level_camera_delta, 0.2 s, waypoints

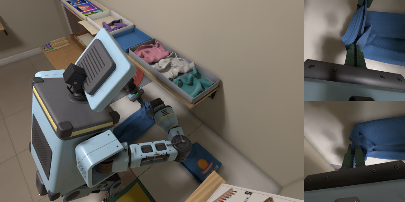R 47 975 740, -3 92 40, -66 28 -70, 7. L -37 973 825, 47 87 -15, -68 25 -69, 3. Base. Camera 1831, 3 75 66, 100 -3 0

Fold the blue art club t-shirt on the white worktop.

R481494479504501498501 L482495481503500497497 B500500500
